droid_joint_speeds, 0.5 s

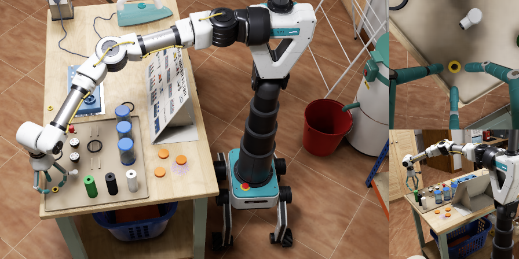R joints 84 80 -109 53 104 -70 -59, 363 -836 908, 0 0 -100, 87 50 0, 40, tips 0 -26 200, 23 13 200, -23 13 199. Torso joints 449. Base. Camera 1321 -378 2414, -62 4 -78, 5 100 1

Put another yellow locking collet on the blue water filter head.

[-0.16, -0.06, 0.00, -0.08, 0.10, 0.11, -0.04, 0.77, 0.000, 0.000, 0.000, 0.000, 0.000, 0.000, 0.000, 0.000, 0.000, 0.000, 0.000, 0.000, 0.000]
